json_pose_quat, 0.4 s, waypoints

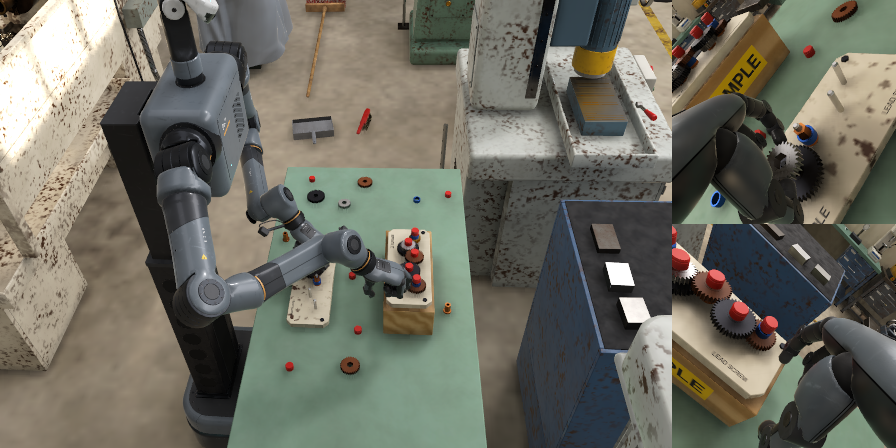R 510 -221 163, 0 0 -100, 99 12 0, 43, tips 17 6 120, 27 87 121, 6 44 75, -13 40 67. L 291 -36 48, 0 0 -100, -91 42 0, 21, tips 16 -21 107, 26 -71 108, 6 -45 64, -13 -42 56. Base. Camera 528 -1193 1358, -10 71 -70, 99 9 -5
{"right": {"position": [0.510, -0.221, 0.163], "rotation": [0.000, 0.663, 0.748, -0.001], "gripper": 0.043, "thumb": [0.017, 0.006, 0.120], "index": [0.027, 0.087, 0.121], "middle": [0.006, 0.044, 0.075], "ring": [-0.013, 0.040, 0.067]}, "left": {"position": [0.291, -0.036, 0.048], "rotation": [0.001, 0.537, -0.844, 0.000], "gripper": 0.021, "thumb": [0.016, -0.021, 0.107], "index": [0.026, -0.071, 0.108], "middle": [0.006, -0.045, 0.064], "ring": [-0.013, -0.042, 0.056]}, "base": [0.000, 0.000, 0.000]}

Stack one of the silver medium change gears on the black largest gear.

{"right": {"rotation": [0.000, 0.663, 0.748, -0.002], "thumb": [0.016, 0.007, 0.120], "index": [0.027, 0.086, 0.121], "ring": [-0.013, 0.040, 0.066]}, "left": {"position": [0.291, -0.036, 0.038], "gripper": 0.006, "thumb": [0.019, -0.033, 0.104], "index": [0.025, -0.059, 0.104], "middle": [0.006, -0.045, 0.063], "ring": [-0.013, -0.042, 0.057]}}
